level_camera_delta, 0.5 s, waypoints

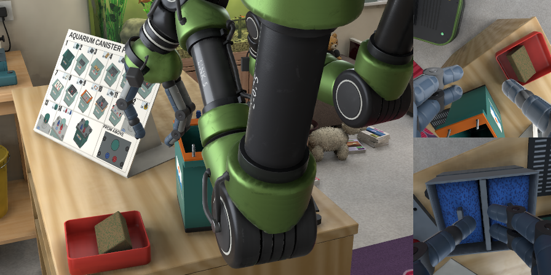R 118 531 1353, 0 100 -5, 9 -5 -100, 12, tips 0 -15 145, 12 14 146, -12 14 147. L -86 381 893, -1 100 0, -93 0 36, 40, tips 0 30 146, 12 -28 146, -12 -28 147. Base. Camera 672, -1 40 92, 100 2 0

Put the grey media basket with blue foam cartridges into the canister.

R503505494500501500501t500501499i500500499m500500500 L500500500500500500501t500500500i500499500m500499500 B500500500
